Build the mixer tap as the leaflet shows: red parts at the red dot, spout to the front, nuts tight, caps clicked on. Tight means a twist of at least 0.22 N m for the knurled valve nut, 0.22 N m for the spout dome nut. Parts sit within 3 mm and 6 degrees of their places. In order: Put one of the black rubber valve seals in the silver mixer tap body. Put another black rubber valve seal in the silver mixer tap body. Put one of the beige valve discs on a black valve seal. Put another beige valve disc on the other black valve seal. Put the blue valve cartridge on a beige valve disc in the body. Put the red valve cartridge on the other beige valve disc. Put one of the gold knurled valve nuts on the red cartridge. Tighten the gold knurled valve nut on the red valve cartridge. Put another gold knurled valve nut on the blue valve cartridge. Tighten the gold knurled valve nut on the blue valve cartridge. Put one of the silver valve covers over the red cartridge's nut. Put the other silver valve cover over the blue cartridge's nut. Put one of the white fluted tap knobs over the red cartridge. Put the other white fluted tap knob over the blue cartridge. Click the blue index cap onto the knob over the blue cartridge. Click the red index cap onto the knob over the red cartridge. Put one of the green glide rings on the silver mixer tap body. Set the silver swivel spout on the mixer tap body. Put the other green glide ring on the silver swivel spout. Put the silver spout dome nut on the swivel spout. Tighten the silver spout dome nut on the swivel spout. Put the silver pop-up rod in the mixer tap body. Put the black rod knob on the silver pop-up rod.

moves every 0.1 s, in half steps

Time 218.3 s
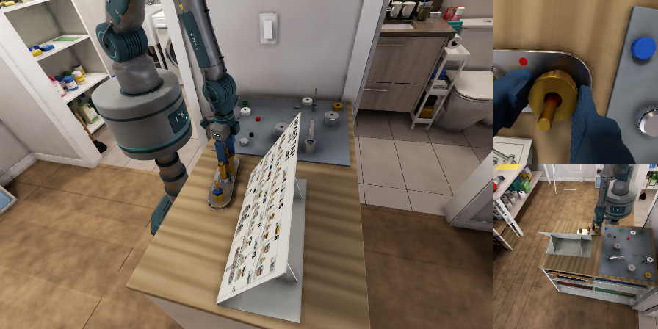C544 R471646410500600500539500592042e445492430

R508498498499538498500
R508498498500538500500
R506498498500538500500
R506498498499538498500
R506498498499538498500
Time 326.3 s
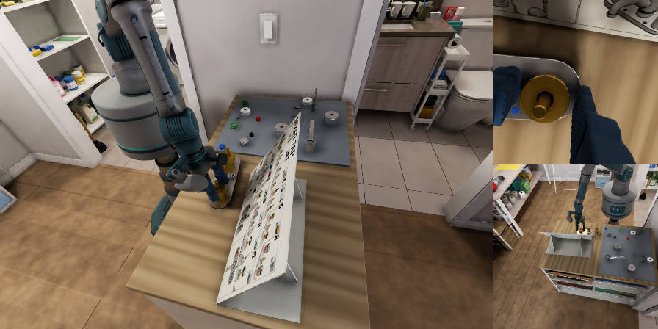C544 R463645359519598489468496405054e426498406

R507498502501460504500
R507498504501462504500
R507498503501462504500
R506498503500460504500
R506498502500460504500
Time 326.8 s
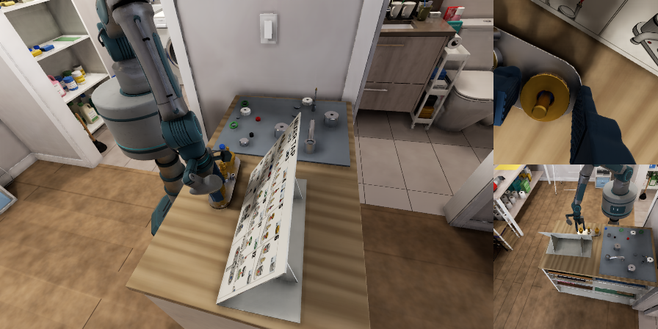C544 R465645360517598497504496400054e427500404

R508498502500462504500
R508498505500462504500
R507498507501462504500
R507498506501462504500
R506498506499462504500
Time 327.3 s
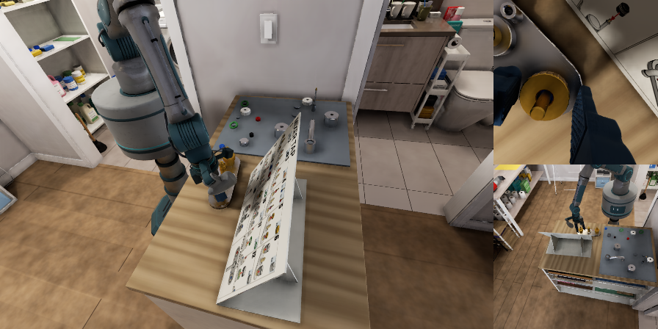C544 R467645360513599503538497408054e429502404

R506498507499462504500
R506498507498462504500
R505498507497462505500
R504498508497462505500
R505498509498462503500
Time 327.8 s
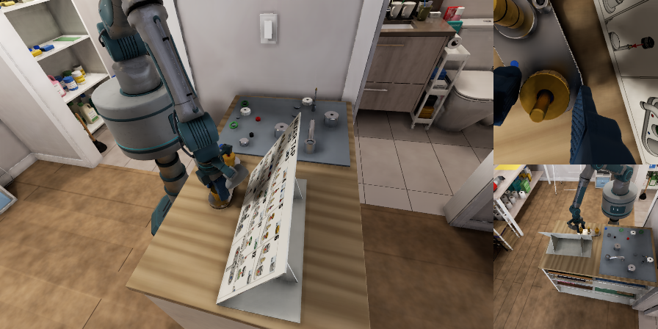C544 R469645362508600504566498424054e432503405

R503498508497462503500
R503498509497462503500
R503498510497460503500
R503498510497460502500
R502498511498462504500
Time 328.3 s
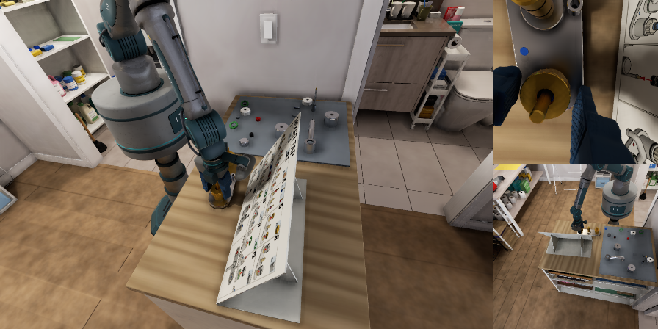C544 R470645364504600504590498456054e434503406

R503498510496462505500
R502498510495462502500
R500498511496462501500
R499498511496462501500
R500498510496462501500
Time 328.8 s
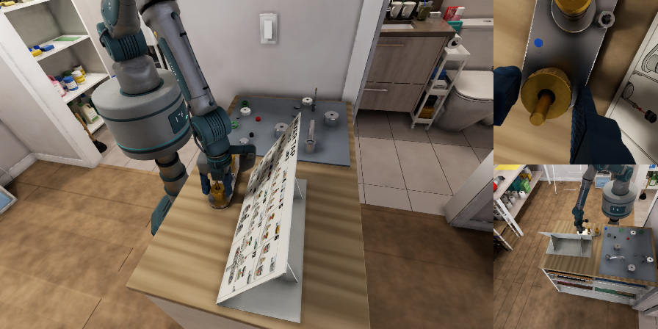C544 R471646366501600501599499490054e436503408

R499498510496462501500
R497496510498462500500
R498496512500462500500
R497496512500462500500
R497498510500462500500
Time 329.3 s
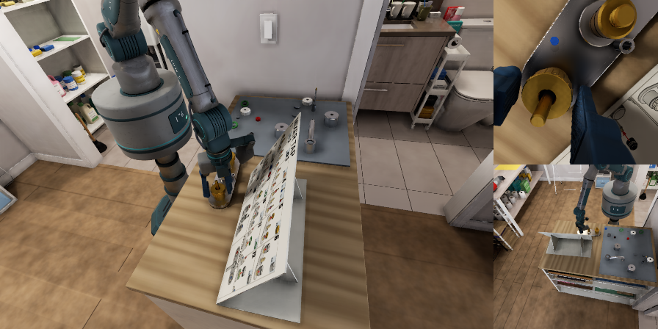C544 R470646368500600500597500525054e437502409

R498496510500462500500
R497496512500462500500
R496498511500462500500
R493498510500462500500
R492498510500462500500
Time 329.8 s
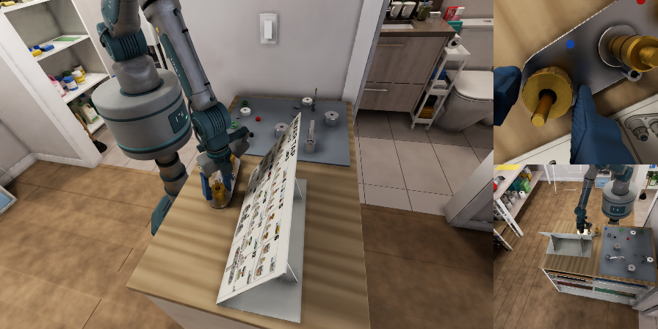C544 R470646370500600500582500557054e436501410

R492496509500462500500
R493498510500462500500
R492498509500462500500
R492498508500462500500
R492496507500462500500
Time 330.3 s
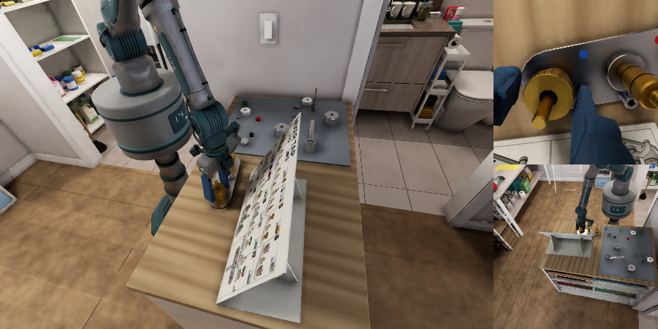C544 R468646372500600500557500582054e436500410

R492496506500462500500
R490496507500462500500
R489498506500462500500
R490498507500462500500
R491496505500462500500
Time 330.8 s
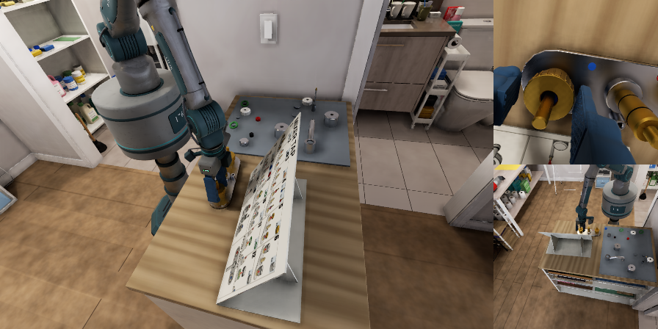C544 R466646373500600501529499596054e435499410

R490496503500462500500
R488496503500462500500
R488498504500462500500
R488498503498462500500
R488498502498462500500
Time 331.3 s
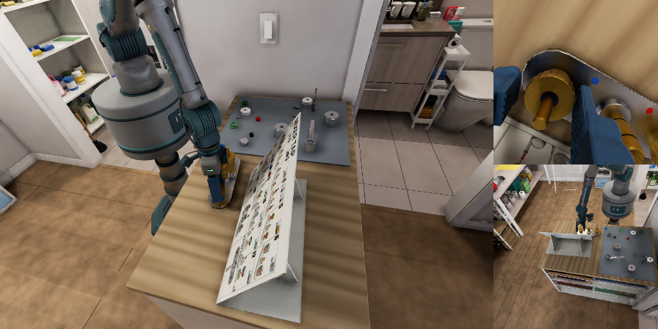C544 R463646373500600500490500599054e434498410

R490498501500462500500
R490498501500462500500
R490498500500460500500
R490496499500460500500
R490496498500462500500
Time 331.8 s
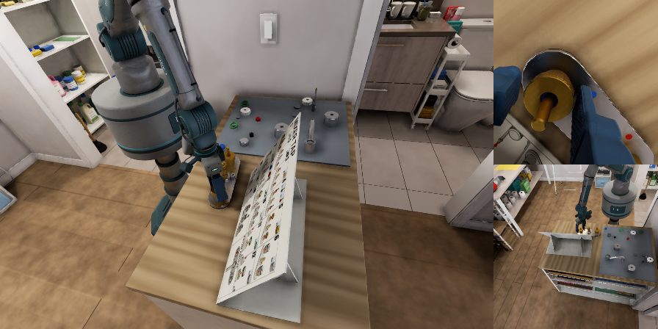C544 R461646373500600501455500589054e433498410

R490496498500462500500
R492498498500462500500
R493498496499462502500
R491498496499462502500
R493496496500462500500
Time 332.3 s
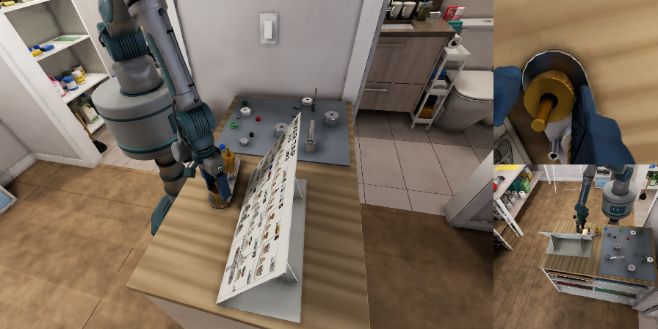C544 R459646371499600500427499568054e432498409

R493496496500462500500
R495496494499462498500
R494498495499462498500
R494498494500462500500
R494498494500462500500
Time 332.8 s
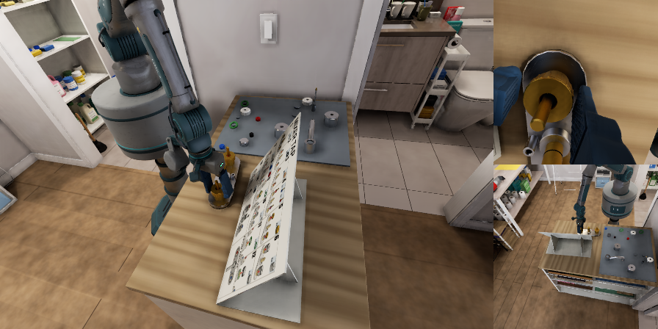C544 R458646369500600500408499539054e431498408

R497496493500462500500
R496496495500462500500
R496498495500462500500
R496498493498462500500
R499496492498462500500
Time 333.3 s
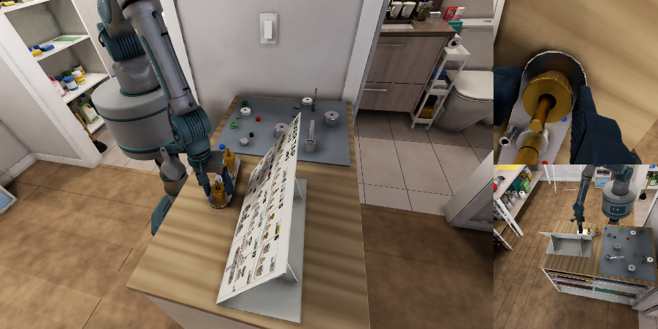C544 R457646367499600500400499504054e430499407

R499496492500462500500
R500498494500462500500
R502498494500464500500
R504496499500478500500
R504496503
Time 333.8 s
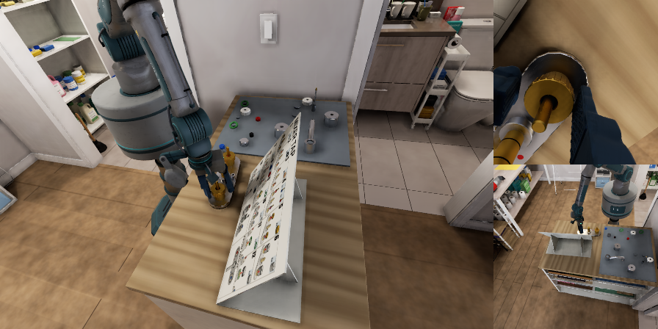C544 R458646365499600500403499477054e430500406

hold
R500496502499500498500
hold
hold
R499498504500500500485
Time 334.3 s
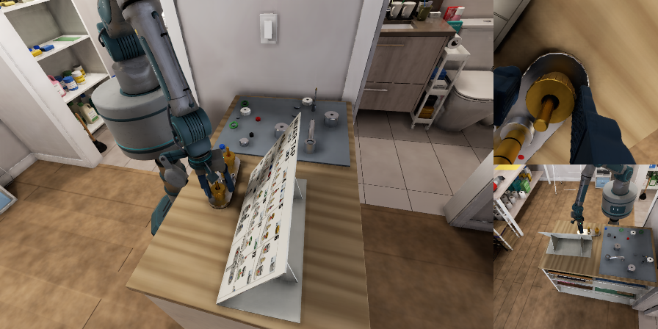C544 R458645365500600500403500477054e430500406

hold
R501498502
hold
hold
R500498502500500500494
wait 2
R499498504500516500500
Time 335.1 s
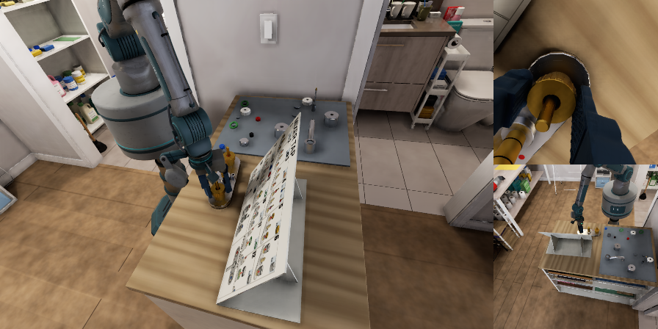C544 R458646365500600500403500477043e430500406

R498498508500532500500
R498498510500538500500
R499498510500538500500
R499498510500540500500
R500498510500540500500
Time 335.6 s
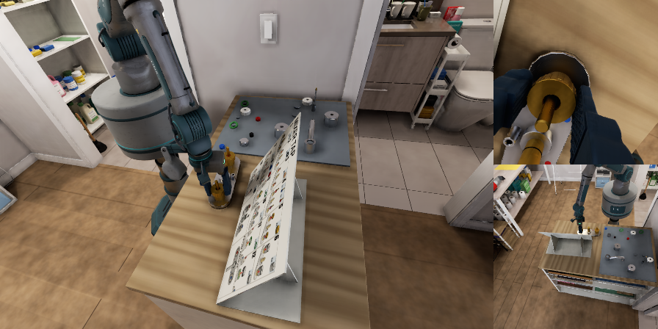C544 R458646367500600500401500512043e430499407

R501498510500538500500
R502498510500538500500
R502498510500538500500
R503498510500538500500
R504498509500538500500
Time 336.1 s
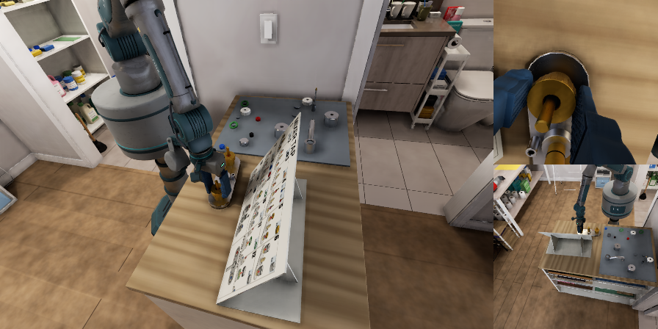C544 R459646369500600500411500545043e431499408

R504498509500538500500
R505498509500538500500
R505498508500540500500
R504498509500540500500
R505498509500538500500
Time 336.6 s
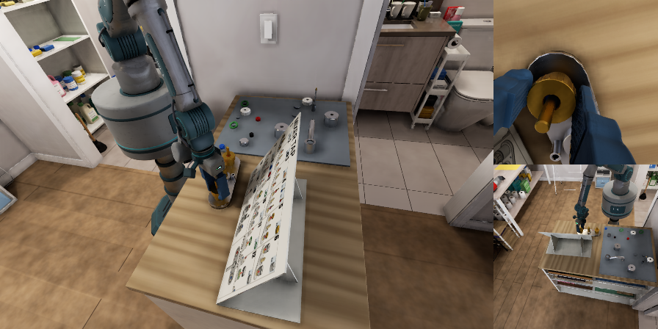C544 R460646371500600500432500573043e432498409

R507498507500538500500
R508498507500538500500
R507498508501538498500
R507498507501536498500
R508498507500538500500
